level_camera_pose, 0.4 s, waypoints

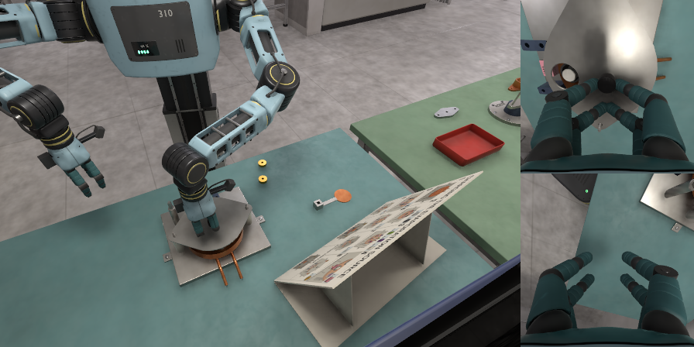R -446 526 486, 0 100 0, 74 0 -67, 38, tips 18 -27 131, 19 27 131, -19 28 131, -19 -27 131. L -158 605 409, -1 100 5, 43 5 -90, 17, tips 18 16 130, 19 -17 131, -19 -6 126, -19 5 126. Base. Camera 1555, -2 72 69, 100 3 0
R388631372500600500574500433038t500500500i500500500m500500500r500500500 L461651352499600505543505410017t500500500i500500500m500500500r500500500 B500500500

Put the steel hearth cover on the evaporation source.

R388631372500600500574500433039i500501500 L461652353499600506543505410002t500487495i499525487m500512493r500488493
